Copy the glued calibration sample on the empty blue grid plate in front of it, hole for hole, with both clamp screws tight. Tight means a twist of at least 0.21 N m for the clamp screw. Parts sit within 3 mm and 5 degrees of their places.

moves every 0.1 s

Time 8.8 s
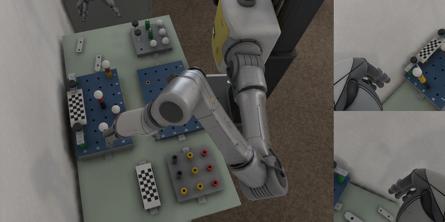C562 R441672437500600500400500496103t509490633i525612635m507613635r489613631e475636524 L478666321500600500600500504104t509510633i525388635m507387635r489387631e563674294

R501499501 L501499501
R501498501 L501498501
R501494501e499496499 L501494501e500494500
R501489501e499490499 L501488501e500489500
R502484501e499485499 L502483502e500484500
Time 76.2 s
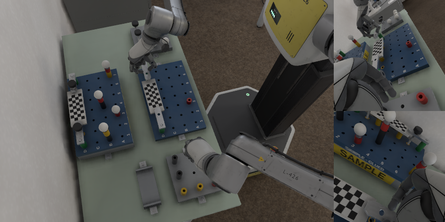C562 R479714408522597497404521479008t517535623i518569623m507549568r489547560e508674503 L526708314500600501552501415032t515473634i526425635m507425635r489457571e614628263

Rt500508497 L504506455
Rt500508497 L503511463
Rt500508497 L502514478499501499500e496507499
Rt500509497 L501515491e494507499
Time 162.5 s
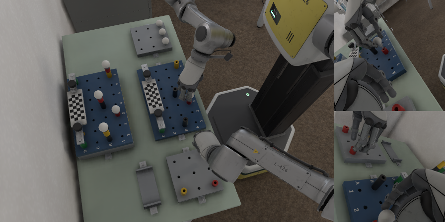C562 R522714382500600500443500418024t515529634i526569635m506570636r489546563e514689485 L533718327500600500534500406032t515473634i526426635m507426635r489457571e606628264

Rt499506499
Rt499506499 L500499502
R500499502t499506499 L500499503
Rt499506498
Rt499506498
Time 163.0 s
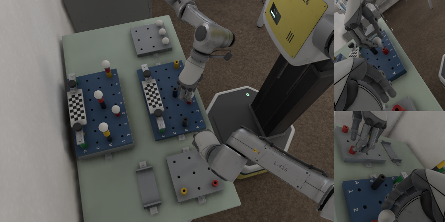C562 R522714382500600499443500418024t515529634i526569635m506570636r489546563e513689485 L533719328500600500534500406032t515473634i526426635m507426635r489457571e606628264

Rt499506499
Rt499506499
Rt499506499 L500501501
R500501500t499506499 L500504501500500501500
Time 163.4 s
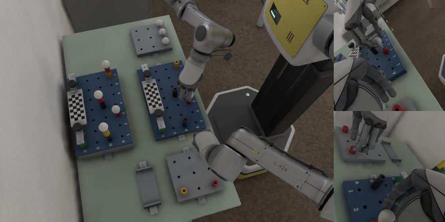C562 R522714382500600499443500418024t515529634i526569635m506570636r489546563e513689485 L533719328500600500534500406032t515473634i526426635m507426635r489457571e606628264

R500503500t499506499 L500508501t500498500i500503500m500503500
R500503501t499506499 L500510501t501496500i500505500m500505500
R500503501500500501500t499506499 L501510501i500505500
R501505501t499506499m500497499 L501509502t500497500i500505500m500505500
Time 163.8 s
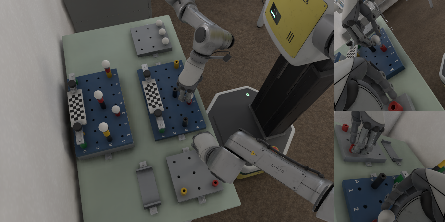C562 R521716382500600500443500418024t515529634i526569635m506570636r489546563e514690485 L533723328500600500534500406024t515470634i526430635m507430635r489457571e605631264

R502504501t499506498 L501506502t500497500i500505500m500505500
R501502502t499506498 Li500505500m500505500
Rt499506498 Lt500497500i500505500m500505500
Rt498506499 Lt500497500i500505500m500505500
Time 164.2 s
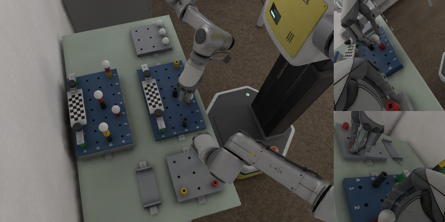C562 R521717382499600500443499418024t515529634i526569635m506570636r489546563e515690486 L533725328499600500534500406016t516468634i526435636m507435635r489457571e605632264

Rt498506499 Lt500501500i500501500m500501500
Rt498506499 Lt500496499i499502499m499502499r500500499
Rt498506499 Lt500494499r500500497
Rt498506499 Lt501493499i499504499m500503499r500500497
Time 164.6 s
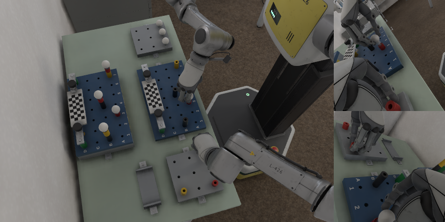C562 R521717382499600500443499418024t515529634i526569635m506570636r489546563e515690486 L533725328499600500534500406014t516467634i526437636m507437635r489457570e605632264

Rt498506499 Lt500494499r500500497
R501500501t498506499 Lt500495499r500500497
R502503500t498506498 Lt500495499r500500497
R502504500t498506498 Lt500495499r500499498
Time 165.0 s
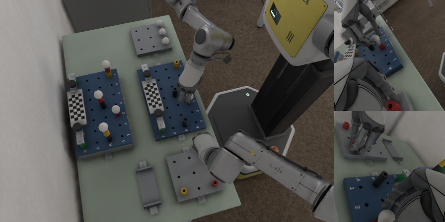C562 R521717382499600500443499418024t515529635i526569635m506570636r489546563e515691486 L533725328499600500534500406014t516466634i525437636m507437636r489456566e605632264

R501503501t498506499
R501502501500499500500t499503500i500498500m500499500 L501496501
R501501501500497500500t500501500i500499500m500499500 L501491501
R500500501500497500500t500499500i500501500m500501500 L500484502500499500500e499490500
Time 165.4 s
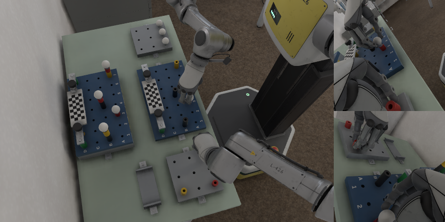C562 R522719381499600500445500417024t515528635i526569636m506570636r489546563e515691486 L533723328499600500534500406014t516467634i525437636m507437636r489456565e605631264

L500477504e500486500
R501496502500502500500t500499500i500502500m500502500 L498474513500499500500
R501488502500503500500t500499500 L495474527500499500500t500494499i500503499r500499499
R499481504t499496500i500504500m500504500 L492477540500498500500t500494498
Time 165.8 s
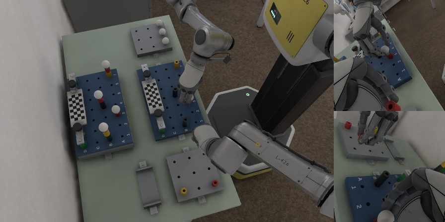C562 R522717382499600500444500417028t515527635i526571636m506572636r489546563e515690486 L531713333499600500536500407014t516467635i526437636m507437636r489455564e604627264

R493476511t499494500i500508500m500508500r500499503e488484506 L489482548500497500500
R485477521t499496500r500499505 L488487553
R476483533500499500500r500499505 L489490554500498500500
R471490542r500499504 L489492554500497501500
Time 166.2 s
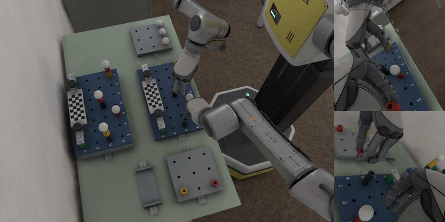C562 R515708390499600500444500417040t514522635i526579636m506580636r489544568e511683494 L526707354500600499539499408013t516467634i526437636m507437636r489455564e590634267

R470494546500498500500r500499503 L489494555501497501500
R472496547 L489496554501497501500
R474498547500499500500e513473555 L488497553500497501500
R477499549500499500500e517470556 L488497554500498501500
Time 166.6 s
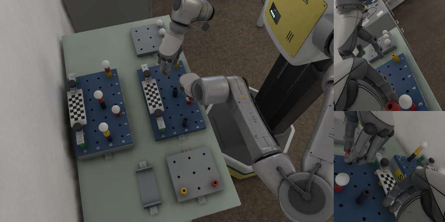C562 R503707410499600500446500416041t514522635i526579636m506580636r490543571e515673518 L521705377500600500543500410013t516467634i526437636m507437636r489455564e572648277

R480499551500499500500e521468553 L489498554500498501500
R484499552500499500500 L489499554500497501500
R489500553500499500500 L489500553
R493500554500499500500 L489501552501498501500t500495499e464516545
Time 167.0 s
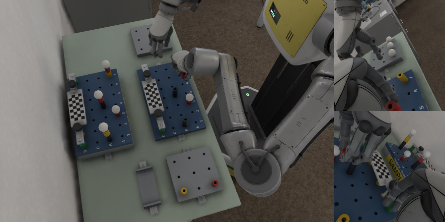C562 R496707429499600500447499415041t514522635i526579636m506580636r490543571e526658541 L516705398499600499546500411013t516467634i526437636m507437636r489455564e553658295

R496500554500499500500 L490502551501497501500
R498501553501498500500 L491505547t500495499
R501503552 L492509539500498501500t500494499
R503505548 L494513527
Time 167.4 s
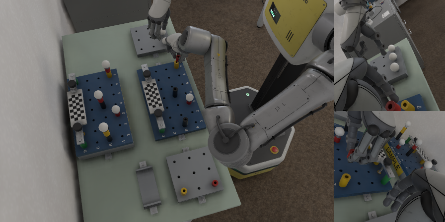C562 R494707453499600500449499414041t514522635i526579636m506580636r490543571e541640557 L511707420499600500549500413013t516467634i526438636m507437636r489455564e541664313

R504508540500499499500 L497515514
R503511528 L500513503
R502514515 L501507499t500494498
R501513505 Lt500494498
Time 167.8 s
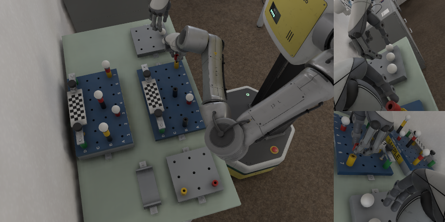C562 R494712469500600500450500413041t514522635i526579636m506580636r490543571e549630561 L510712425499600500550500413013t516467634i526438636m507437636r489455564e541668317

Lt500495498
R501501500 Lt500495499
L501499499t500495499
Lt500494499
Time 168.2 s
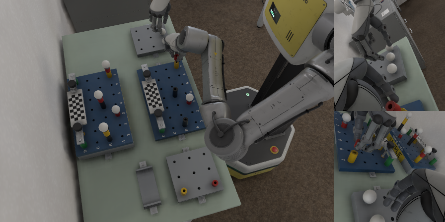C562 R494714469500600500450500413041t514522635i526579636m506580636r490543571e549632561 L509713426499600500550500413013t516467634i526438636m507437636r489455564e541669317

Lt500494499
Lt500494499m500503498
R502499498 L502499498t500494499
R502498497 L502499497t500494499
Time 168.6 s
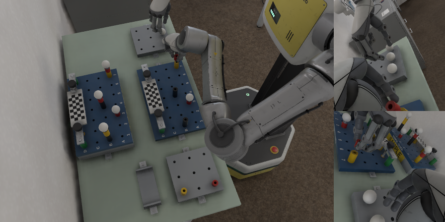C562 R494714469500600500450500413041t514522635i526579636m506580636r490543571e549632561 L509713425499600500550500413013t516467634i526438636m507437635r489455564e541669317

Lt500494498
Lt500494498
Lt500494498
Lt500494499
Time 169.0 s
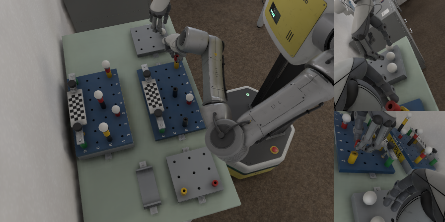C562 R495714469500600500450500413041t514522635i526579636m506580636r490543571e549632561 L509713425499600500550500413013t516467634i526438636m507437635r489455564e542669317

R501502500 L502499501t500495499
R502506500t500502500i500499500m500498500 L503500502t500494499
R502512500t501506500i500495500m500494500 L503501502t500494498
R501516499t501506500i500494500 L502502500t500494498
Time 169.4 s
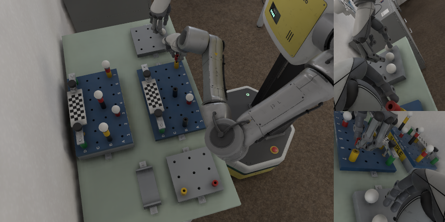C562 R495717469500600500450500413036t514524635i526577636m506577636r490543571e549635561 L510713426499600500550500413013t516467634i526438636m507437635r489455564e541669317

R501515499t501506500i500494500m500494500 L501502499t500494498
R501510499t501505500i500494500m500494500 L501502499t500494499
R502505500t501505500i500494500m500494500 L502503499t500494499
Rt500500499i500497499m500493499 L502505500
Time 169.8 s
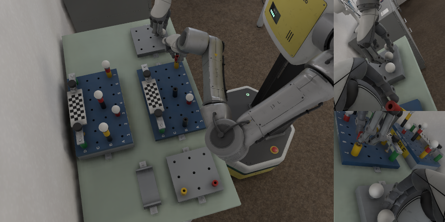C562 R495722469500600500450500413024t515529635i526570636m506570636r490543571e549639561 L510714426499600500550500413013t516467634i526438636m507437635r489455564e542670317

Rt500504499m500498499 L501504500
R501500499t501509498i499497499m500497498r500500498
Rt501508499i499498500m500499499r500500497
Rt501506499r500500497
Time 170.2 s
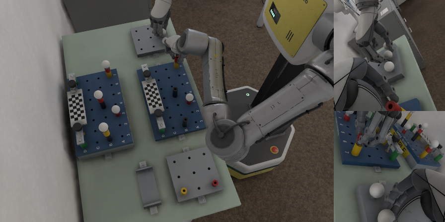C562 R495722469500600500450500413023t515529634i526570635m506569636r490543570e549639561 L510716426499600500550500413013t516467634i526438636m507437635r489455564e542671318

Rr500500497
Rr500501498
Rm500497499r500501498
L501501499
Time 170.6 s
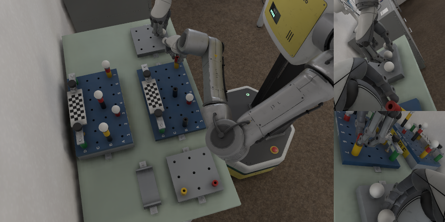C562 R495722469500600500450500413024t515529635i526570636m506569636r489544566e549639561 L510716426499600500550500413013t516467634i526438636m507437635r489455564e542671318

L500504499
Rt500506499 L500504499
Ri500497499r500500499 L501503499500499500500t500495499m500502500
R501495499t500507498 L501501499500498500500t500498500i500501500m500501500
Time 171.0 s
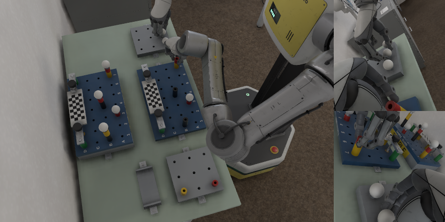C562 R495722469500600500450500413024t515529635i526570636m506569636r490545565e549639561 L510717426499600500550500414013t516467634i526438636m507437635r489455564e543672318

R501488499t500507498 L501500500500497500500t500501500i500499500m500500499
R501481499500498501500t500507498
R501476498500495501500t500507499 L501499499i500499500m500499500
R498470491500491500500t500507499 L501494499500502500500t500501500i500499500m500498500
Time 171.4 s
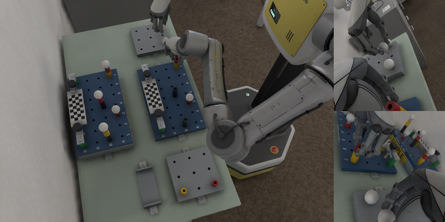C562 R495714468499600500455499411023t515529634i526570635m506569636r490544564e548633561 L510717426499600499552500415016t515468634i526436636m507436635r489455564e543673318

R495466483500486500500t500507499r500501499 L501486499t500502500i500498500m500497500
R493468473500483500500 L503481491500502501500t499505500i500494500m500494500r500500501
R492472463500481499500 L506480480t499507500i500489500m500491501r500501504
R495479456501481499500 L509483466501500500500t499504500r500501505
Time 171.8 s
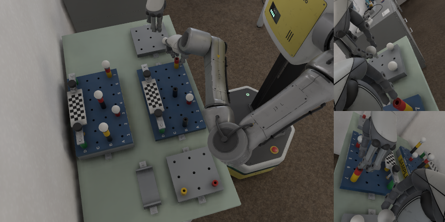C562 R491702456500600500479500402023t515530635i526570635m506569636r489545564e538628556 L511710420498600500550501414031t514474634i526428636m507427635r489455566e543668314

R501484453501481500500 L512489455t500501500i500495500r500501505
R511489453500480500500 L514494448500500499500t500499500
R521493456500481500500e468514472 L515497447r500501502e531481454
R529497462500481500500 L514498448e534478456
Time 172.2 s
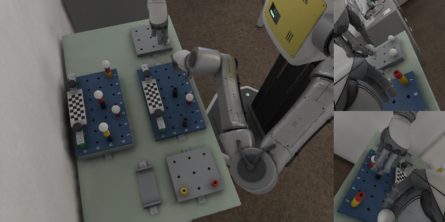C562 R497698436500600501508501400023t515530635i526570635m506570636r489545564e523635544 L517708398498600500550501414033t515474634i526425636m507425636r489457571e555662295

R534500467500481500500 L514500448
R533505473499483500500 L514500447
R527511479499486500500 L514500447
R518514487500490500500 L514500448
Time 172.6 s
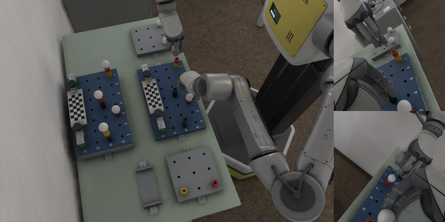C562 R509702426499600500531500405023t515530635i526570635m506570636r489545564e515642535 L522708375498600500550501414033t515474634i526425636m507425636r489457571e573652277

R509515495500494500500 L513500449
R503511499 L513500449
L513499449
L514499448
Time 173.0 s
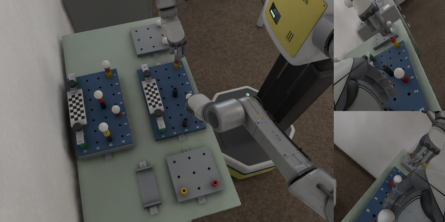C562 R510705425499600500535500406023t515530635i526570635m506570636r489545564e514645533 L528708353498600500550501414033t515474634i526425636m507425636r489457571e593638267

L514500449
L513501449
L513501449500500498500
L513501449
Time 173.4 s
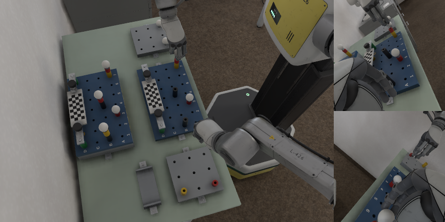C562 R510705425499600500534500406023t515530635i526570635m506570636r489545564e514645533 L534708331499600501550501414033t515474634i526425636m507425636r489457571e610623263

L513502449
L513505449
L513508452
R501500501 L512512458499500499500
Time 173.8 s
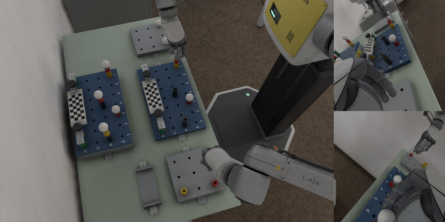C562 R510705425499600500534500406023t515530635i526570635m506570636r489545564e514645533 L538711311500600501551501414033t515474634i526425636m507425636r489457571e620616264

L509515466
L506517480
L503516492e493506499
L501510499
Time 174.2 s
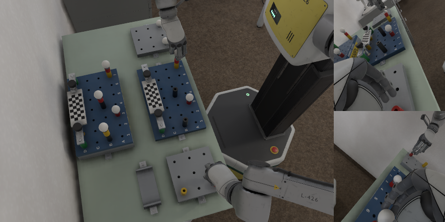C562 R510705425499600500534500406023t515530635i526570635m506570636r489545564e514645533 L541718301500600501551501414033t515474634i526425636m507425636r489457571e621617264

L500503500
R501499501
hold
L501499501
hold
L501499502
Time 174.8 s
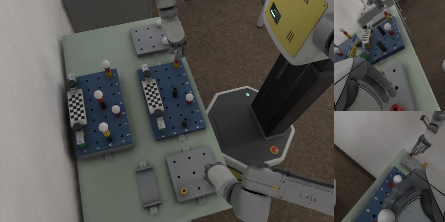C562 R510705425499600500534500406023t515530635i526570635m506570636r489545564e514645533 L541719301500600500551500414033t515474634i526425636m507425636r489457571e621618263

R500500502 L501499503
hold
R501499502
hold
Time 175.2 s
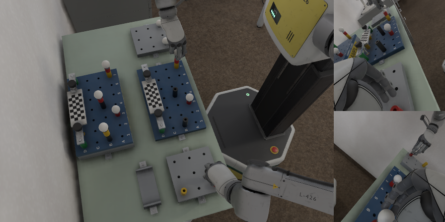C562 R510706425499600500534500406023t515530635i526570635m506570636r489545564e514645534 L541719302500600500551500414033t515474634i526425636m507425636r489457571e621618263

hold
R501500501 L499503500
R501502501 L497507500t500497500i499503500m499503500
R500503501 L498509500t501494500i499506500m499506500
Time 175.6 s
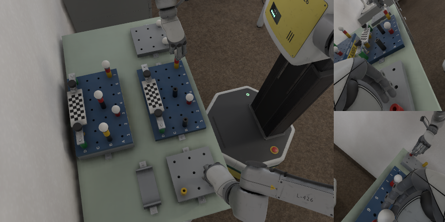C562 R510706425499600500534500406023t515530635i526570635m506570636r489545564e514645534 L540721301500600500551500414029t515472634i526427636m507427636r489457571e619619263

R500503501 L499510501i500506500m500506500
R501504501 L500508501t501495500i500506500m500506500
R502504501 L501506500t501496500i500506500m500506500
R501503501 Lt501496500i500506500m500506500
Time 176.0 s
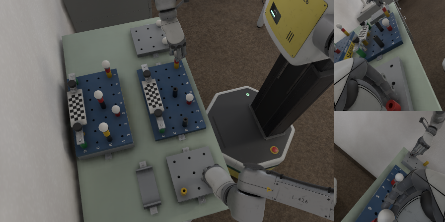C562 R510708425499600500534500406023t515530635i526570635m506570636r489545564e515647533 L540725301500600500551500414015t516466634i526434636m507435636r489457571e618621263

L501500501t501495500i500507500m500506500
Lt500497499i500503499m500502499
Lt501493498i499503498m500502498r500499498
Lr500500497
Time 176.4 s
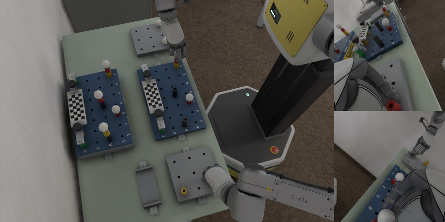C562 R510708425499600500534500406023t515530635i526570635m506570636r489545564e515647533 L540725301500600500551500414013t516466635i526436636m507437636r489456570e618622263

Lt501491498i499505499m500504499r500500497
Lt501492498r500500497
hold
L501498501m500504498r500499497
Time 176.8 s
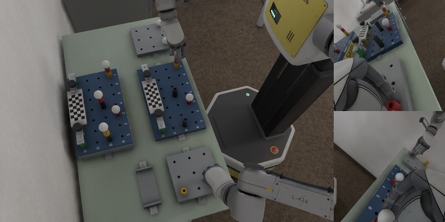C562 R510708425499600500534500406023t515530635i526570635m506570636r489545564e515647533 L540725301500600500551500414013t516465634i526436636m507437636r489456566e618622263

R501502501 L501493501
R501504501 L501487501
R501504501 L500480502
R501502501t500505498m500498499 L499475505
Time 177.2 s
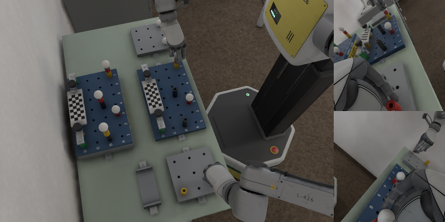C562 R510710425499600500534500406023t515530635i526570635m506570636r489545564e515648533 L540718301500600500551500414013t516465634i526436636m507437636r489455564e620619263

R501501501500502500500t500502500i500499500m500499500 L495472516
R501500501500503500500t500499500i500501500m500501500 L491471527
L487474538
R501499501500499500500t500499500i500501500m500501500 L484479545
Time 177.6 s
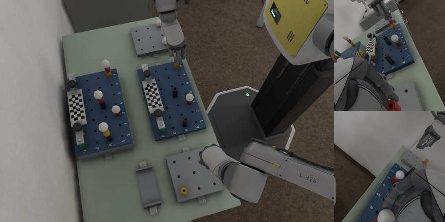C562 R510710425499600500532500405026t515528635i526571636m506571636r489545564e515648534 L535707314501600500551499414013t516465634i526436636m507437636r489455564e619616264

R501493500500498500500i500501500m500501500 L483485548e473508500
R500486501500498500500t500497500i500503500m500503500 L483489549e468511501
R499478504t499495500i500506500m500507500r500499502 L483491550
R498474509500500500500t499495500i500507500m500507500r500499505 L483493551
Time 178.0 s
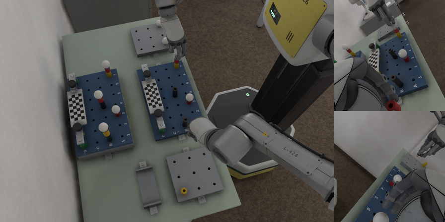C562 R509703426499600500534501406035t514524635i526576636m506576636r490545565e514645534 L527703335501600500551499414012t516465634i526436636m507437636r489455564e606620264

R492479522500502500500i499505500r500499505 L484495551
R487488536500503499500r500499504 L484496550
R485497544500503499500r500499503 L483497551
R484505545500503499500 L482497551
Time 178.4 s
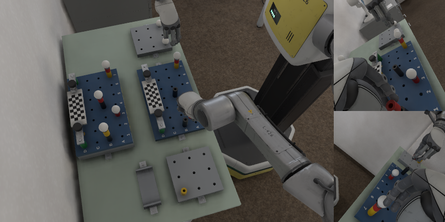C562 R504699442500600500530500405040t514522635i525579636m506579636r490543570e522634544 L519702357501600500551499414012t516465634i526436636m507437636r489455564e588631268

R485513542500503500500 L482498550
R487520536500502500500 L483500549
R491524525501502500500 L484502549e455522528
R496525513501502500500 L484504546
